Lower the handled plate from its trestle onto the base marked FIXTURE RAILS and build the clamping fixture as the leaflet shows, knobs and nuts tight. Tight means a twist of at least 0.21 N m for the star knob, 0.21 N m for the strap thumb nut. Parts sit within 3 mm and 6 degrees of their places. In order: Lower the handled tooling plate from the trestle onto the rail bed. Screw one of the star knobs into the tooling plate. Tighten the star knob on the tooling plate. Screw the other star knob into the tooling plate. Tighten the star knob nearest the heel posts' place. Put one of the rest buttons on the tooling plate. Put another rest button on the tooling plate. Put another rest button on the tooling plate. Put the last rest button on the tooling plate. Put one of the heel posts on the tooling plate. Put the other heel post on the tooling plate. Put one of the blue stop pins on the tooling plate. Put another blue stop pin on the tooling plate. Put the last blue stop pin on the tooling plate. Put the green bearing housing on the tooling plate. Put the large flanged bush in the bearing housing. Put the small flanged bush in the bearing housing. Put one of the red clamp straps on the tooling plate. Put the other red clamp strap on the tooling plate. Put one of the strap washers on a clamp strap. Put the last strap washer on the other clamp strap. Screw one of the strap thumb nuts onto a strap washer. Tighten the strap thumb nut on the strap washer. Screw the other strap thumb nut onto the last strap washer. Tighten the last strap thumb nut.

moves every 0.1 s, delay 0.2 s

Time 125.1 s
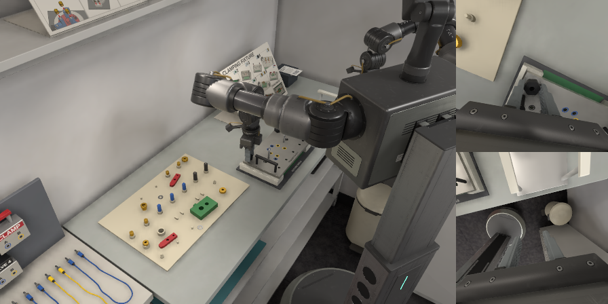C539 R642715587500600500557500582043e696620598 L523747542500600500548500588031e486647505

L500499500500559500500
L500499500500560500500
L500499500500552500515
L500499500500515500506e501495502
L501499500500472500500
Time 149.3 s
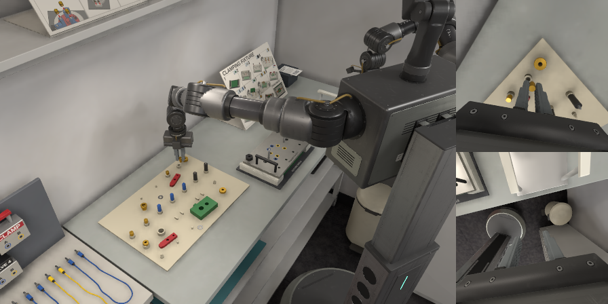C539 R642714587500600500557500582043e696620598 L453748543499600500600501491013e480649495

L558484504
L559486504
L558488504
L558490504e505493512
L559490503
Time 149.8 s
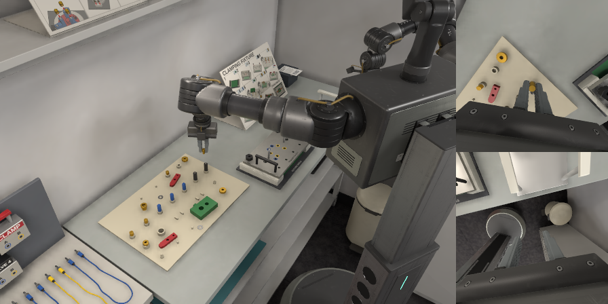C539 R642714587500600500557500582043e696620598 L479739544500600500600501491013e477642490

L559490503
L559489504
L559490504
L559490504e519490531
L558491504e525485535
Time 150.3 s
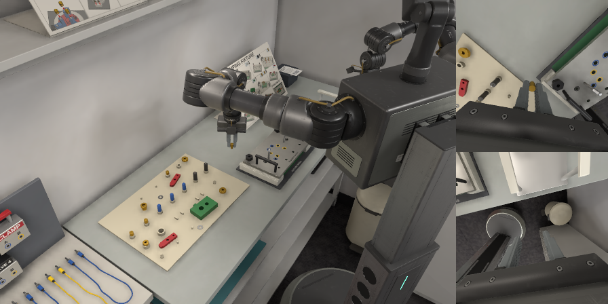C539 R642714587500600500557500582043e696620598 L507733546500600500600500491013e481640497

L559492504e527485536
L558495503
L556497503
L547506502
L536515502
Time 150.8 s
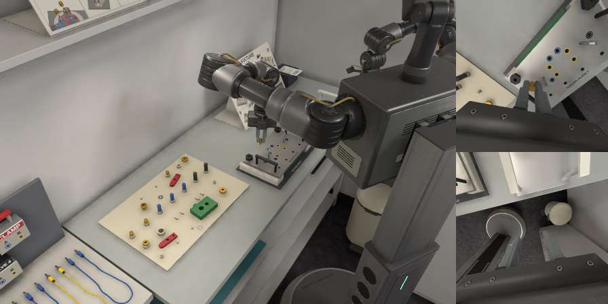C539 R642714587500600500557500582043e696620598 L537729548500600500600500491013e493635514

L521525501
L509530501
L502527500
L500520500
L499511499
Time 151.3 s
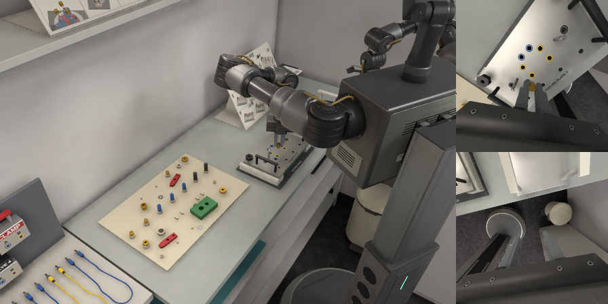C539 R642715587500600500557500582043e696620598 L552738549500600499600500491013e503643525

L500504500
hold
hold
hold
L500504499
